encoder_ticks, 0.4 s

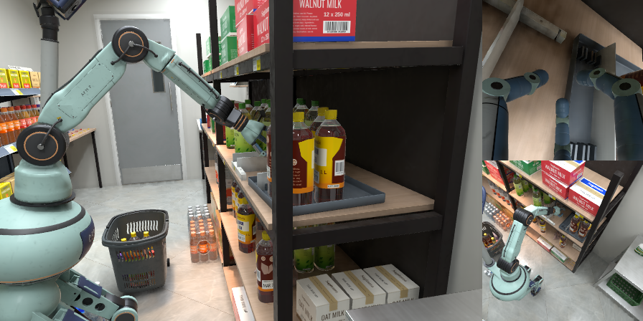R joints -9 29 94 78 -18 19, 698 34 973, 78 -18 -60, -16 -98 8, 38, tips 0 -28 146, 23 14 146, -24 13 146. Torso joints 221. Base. Camera 292 -1009 1204, 24 94 -24, 97 -26 -4
1950,2380,3114,2938,1839,2259,38,0,-28,146,23,14,146,-24,13,146,221,0,0,2048

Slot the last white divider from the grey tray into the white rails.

2067,2373,3092,3075,1913,2033,38,0,-27,146,23,13,146,-24,13,146,221,0,0,2048
